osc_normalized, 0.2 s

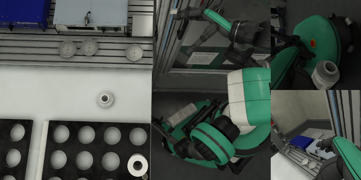R 445 121 1453, 41 73 -55, 90 -42 11, 96, tips 15 -12 123, 21 106 124, 4 106 125, -13 107 122, -28 104 102. L 266 170 363, 5 -63 -77, 96 -18 20, 96, tips 15 13 123, 21 -104 125, 4 -106 125, -12 -107 122, -28 -105 102. Camera 300 455 2061, 18 -17 -97, -68 -73 0

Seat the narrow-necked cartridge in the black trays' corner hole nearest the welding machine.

[0.000, 0.000, 0.000, 0.000, 0.000, 0.000, -1.00, 0.000, 0.000, 0.000, 0.000, 0.000, 0.000, 0.000, 0.000, 0.000, 0.000, 0.000, 0.000, 0.000, 0.000, 0.000, -0.031, -0.075, -0.071, 0.000, 0.000, 0.000, -1.00, 0.000, 0.000, 0.000, 0.000, 0.000, 0.000, 0.000, 0.000, 0.000, 0.000, 0.000, 0.000, 0.000, 0.000, 0.000]
